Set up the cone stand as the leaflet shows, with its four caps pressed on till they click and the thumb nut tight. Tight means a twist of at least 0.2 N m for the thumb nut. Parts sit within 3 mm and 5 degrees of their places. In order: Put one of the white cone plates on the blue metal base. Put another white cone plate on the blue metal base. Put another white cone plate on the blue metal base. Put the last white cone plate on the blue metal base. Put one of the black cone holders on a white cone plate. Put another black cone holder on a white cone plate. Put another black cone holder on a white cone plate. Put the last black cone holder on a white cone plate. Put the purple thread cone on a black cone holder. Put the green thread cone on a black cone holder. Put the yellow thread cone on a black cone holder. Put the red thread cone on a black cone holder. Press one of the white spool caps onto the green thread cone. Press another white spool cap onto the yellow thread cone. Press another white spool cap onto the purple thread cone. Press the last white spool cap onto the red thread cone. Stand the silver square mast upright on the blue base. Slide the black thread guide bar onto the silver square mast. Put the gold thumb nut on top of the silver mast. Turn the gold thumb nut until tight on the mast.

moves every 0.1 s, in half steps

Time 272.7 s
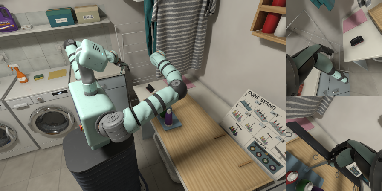C537 R539639473501600500595499530016t514524604i521553606m506554605e533602392 L455662548500600498433498426080t513510603i518411604m503410605e373585512

R498510496
R500512497
hold
hold
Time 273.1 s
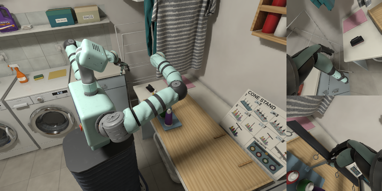C537 R539641473501600500595499530016t514524604i521553606m506554605e534603392 L455662548500600498433498426080t513510603i518411604m503410605e373585513

hold
R498498496t502516495i498491497m499493497
Rt500505499i499497499m500498499
Rt500499500i500501500m500501500
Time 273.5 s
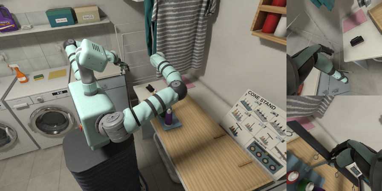C537 R539641473501600500595499530018t513523605i520554606m506554605e534603392 L455662548500600498433499426080t513510603i518411604m503410605e373585512

Rt500499500m500501500
Rt500499500i500502500m500502500
Rt500498500i500502500m500502500
Rt500495500i500507500m500506500
Rt500491500i500509500m500509500
Rt500493500m500507500
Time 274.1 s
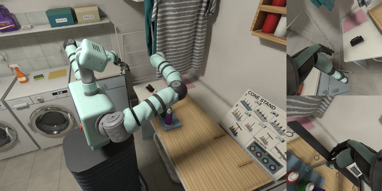C537 R539641473501600500595499530030t513518605i520561606m506561605e534603392 L455662548500600498433498426080t513510603i518411604m503410605e373585512

hold
hold
hold
R501494496
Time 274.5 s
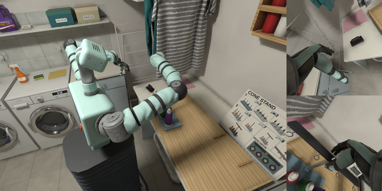C537 R539641473501600500595499530038t513514605i520565606m506564605e534603392 L455662548500600498433499426080t513510603i518411604m503410605e373585512

R500474497
R499452494
R500438486
R503438472
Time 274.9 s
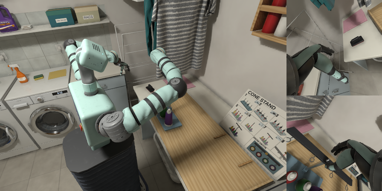C537 R539632472501600500595499530038t513514605i520565606m506564605e533598391 L455662548500600498433498426080t513510603i518411604m503410605e373585512

R507454453
R511474434
R515492414500498500500e527502428
R517506401e530512411
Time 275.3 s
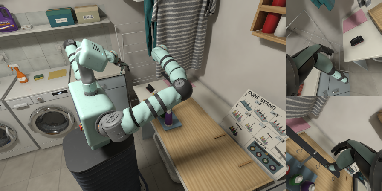C537 R541626462502600501595498531038t513514605i520565606m506565605e536595378 L455662548500600498433498426080t513510603i518411604m503410605e373585513

R517520397499498502500e524514404
R516528398497496500500e519522405
R515530403497496500500e513530406
R516530406
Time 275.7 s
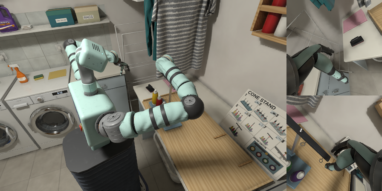C537 R545631440502600501594498533038t513514605i520565606m506565605e541600356 L455662547500600498433499426080t513510603i518411604m503410605e373585513

R516532406498498503500
R516534406499496502500
R517536404499496502500
R517534401499496502500
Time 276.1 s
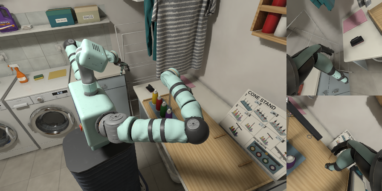C537 R549640417501600501593499536038t513514605i520565606m506565605e538606333 L455662548500600498433498426080t513510603i518411604m503410605e373585513

R515532400
R512530401497498500500
R512532401497496500500
R515534403499496502500
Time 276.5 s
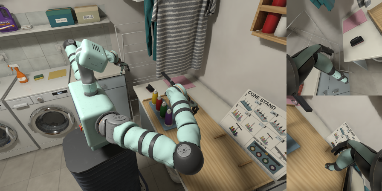C537 R552647397501600500592499538038t513514605i520565606m506565605e525606310 L455662547500600498433499426080t513510603i518411604m503410605e373585513

R517532404499496502500
R518530402500496500500
R517530401500496500500
R514532402
